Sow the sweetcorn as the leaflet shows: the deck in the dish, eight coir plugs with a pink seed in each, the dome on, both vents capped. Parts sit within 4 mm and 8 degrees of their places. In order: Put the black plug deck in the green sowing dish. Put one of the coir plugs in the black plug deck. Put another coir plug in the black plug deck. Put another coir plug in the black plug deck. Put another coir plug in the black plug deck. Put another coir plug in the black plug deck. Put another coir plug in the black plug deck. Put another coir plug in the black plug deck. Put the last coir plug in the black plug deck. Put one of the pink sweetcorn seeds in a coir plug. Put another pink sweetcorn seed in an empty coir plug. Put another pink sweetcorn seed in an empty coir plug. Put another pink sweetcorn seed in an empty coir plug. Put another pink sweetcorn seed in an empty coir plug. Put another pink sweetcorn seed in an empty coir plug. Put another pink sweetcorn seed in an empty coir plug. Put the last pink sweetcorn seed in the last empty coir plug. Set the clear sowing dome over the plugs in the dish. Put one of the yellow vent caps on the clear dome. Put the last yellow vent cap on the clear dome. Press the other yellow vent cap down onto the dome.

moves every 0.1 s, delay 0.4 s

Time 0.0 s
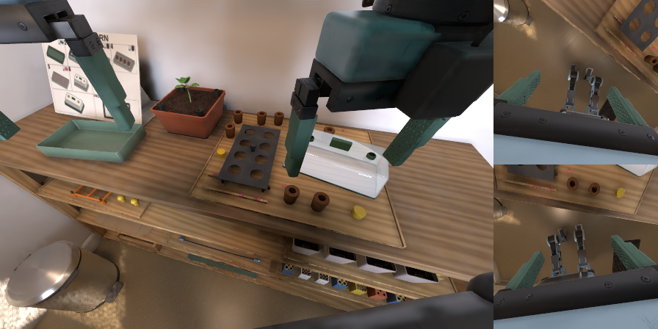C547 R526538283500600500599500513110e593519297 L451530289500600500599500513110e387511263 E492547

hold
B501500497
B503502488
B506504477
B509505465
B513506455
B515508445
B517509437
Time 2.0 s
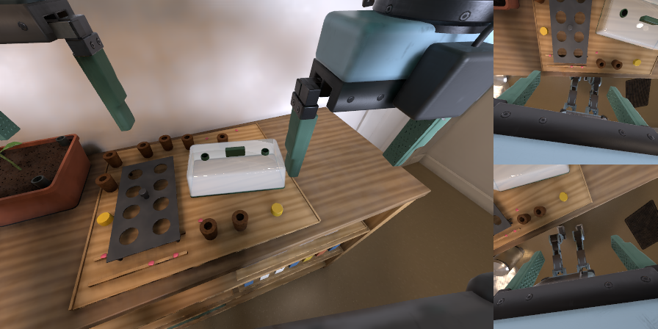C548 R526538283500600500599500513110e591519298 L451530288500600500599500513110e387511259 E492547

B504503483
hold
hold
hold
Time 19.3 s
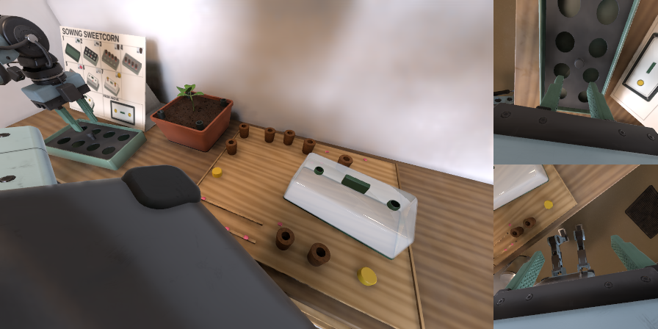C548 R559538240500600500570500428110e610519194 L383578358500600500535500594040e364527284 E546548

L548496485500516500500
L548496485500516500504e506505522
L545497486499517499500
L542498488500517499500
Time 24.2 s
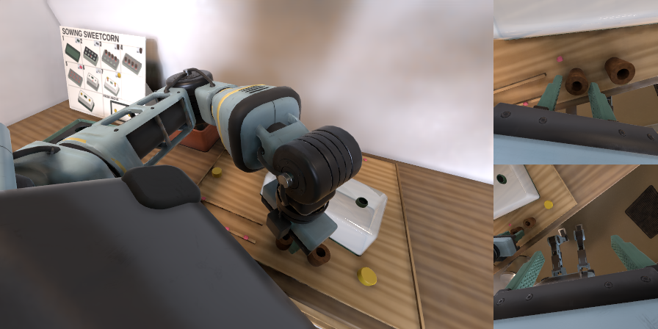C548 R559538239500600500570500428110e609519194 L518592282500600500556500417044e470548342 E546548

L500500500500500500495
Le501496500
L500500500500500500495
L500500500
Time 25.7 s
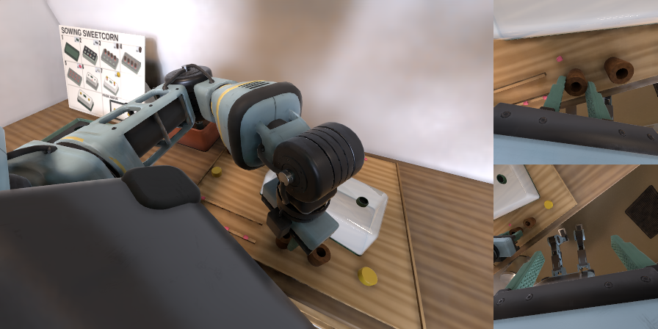C548 R559537239500600500570500428110e609518194 L518590282500600500556500417034e470546342 E546548

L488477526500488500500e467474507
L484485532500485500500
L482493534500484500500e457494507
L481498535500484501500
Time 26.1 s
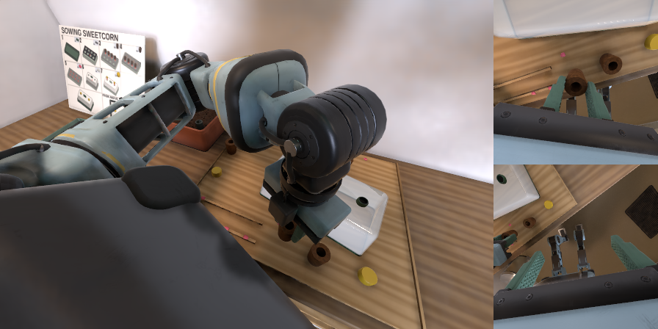C548 R559537239500600500570500428110e609518194 L518579283500600500557500418034e470539342 E546548

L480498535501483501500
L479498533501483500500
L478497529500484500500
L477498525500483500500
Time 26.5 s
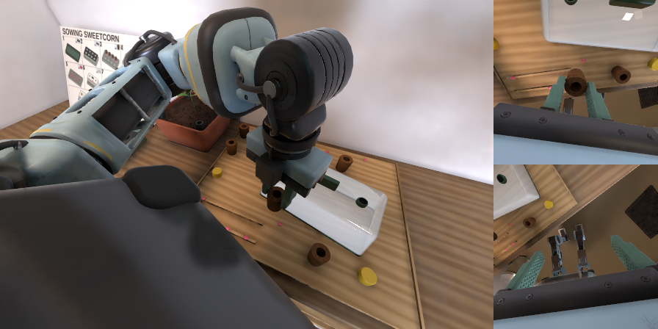C548 R559538239500600500570500428110e610519194 L510572298501600500574499433034e450533346 E546548

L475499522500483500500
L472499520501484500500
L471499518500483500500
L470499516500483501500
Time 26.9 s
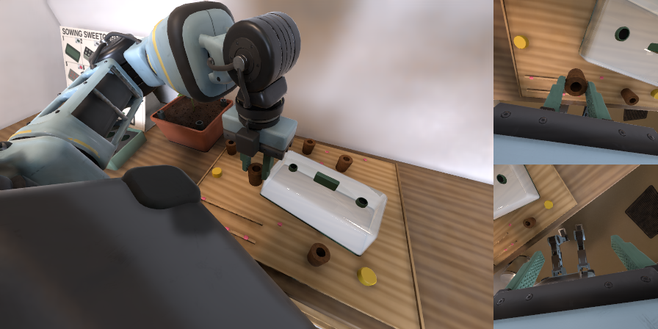C548 R559538239500600500570500428110e610519194 L502572310500600500587500451034e437535346 E546548

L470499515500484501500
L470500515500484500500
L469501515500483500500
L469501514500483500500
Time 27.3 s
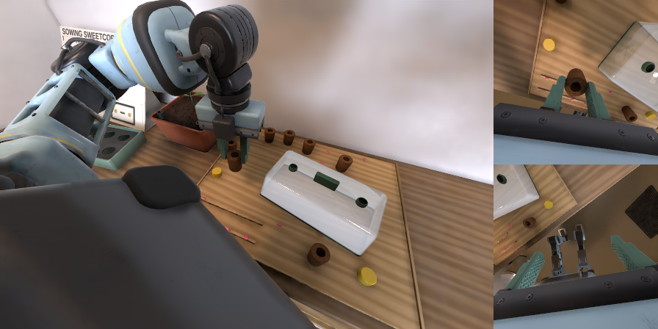C548 R559538239500600500570500428110e610519194 L491571319501600500597499475034e420536343 E546548

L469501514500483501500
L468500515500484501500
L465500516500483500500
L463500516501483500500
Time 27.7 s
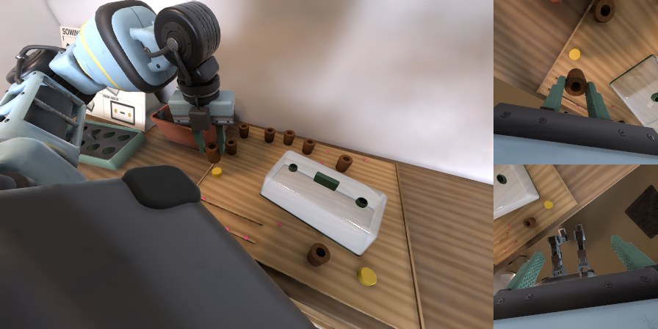C548 R559538239500600500570500428110e610519194 L477571325500600500600500500034e404538336 E546548

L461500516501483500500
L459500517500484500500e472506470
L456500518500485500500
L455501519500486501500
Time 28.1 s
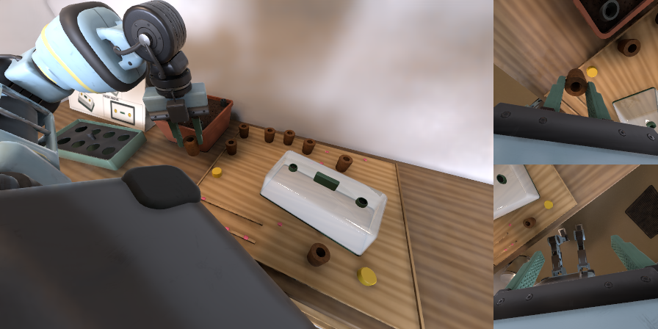C548 R559538239500600500570500428110e609519194 L463571332500600500597500525034e389539326 E546548

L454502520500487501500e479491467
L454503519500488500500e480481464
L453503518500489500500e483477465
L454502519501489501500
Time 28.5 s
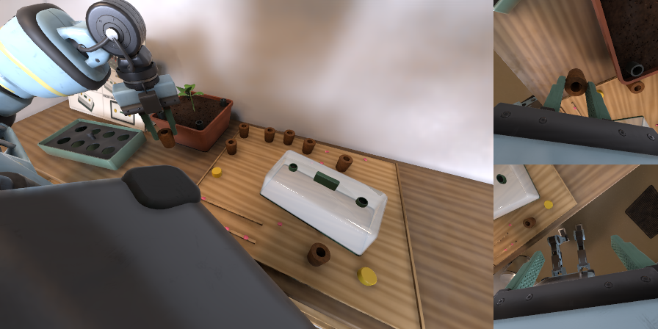C548 R559538239500600500570500428110e609519194 L445571339501600500588499548034e377541313 E546548

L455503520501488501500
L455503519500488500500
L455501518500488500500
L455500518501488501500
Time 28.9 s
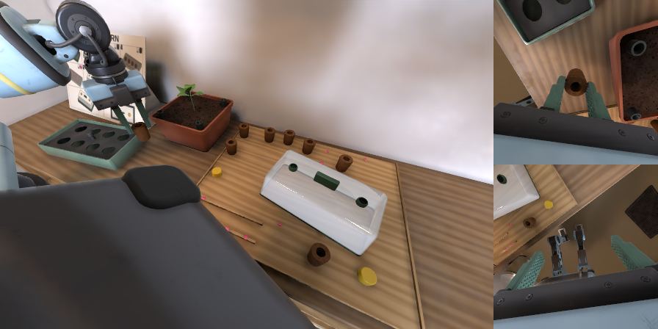C548 R559538239500600500570500428110e609519194 L425573347500600500578500563034e368535298 E546548

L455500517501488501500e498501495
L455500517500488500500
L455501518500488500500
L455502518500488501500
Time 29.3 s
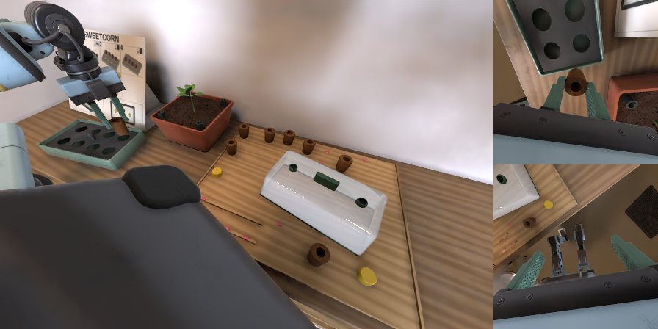C548 R559538239500600500570500428110e610519194 L406574355500600500565500576034e366532291 E546548

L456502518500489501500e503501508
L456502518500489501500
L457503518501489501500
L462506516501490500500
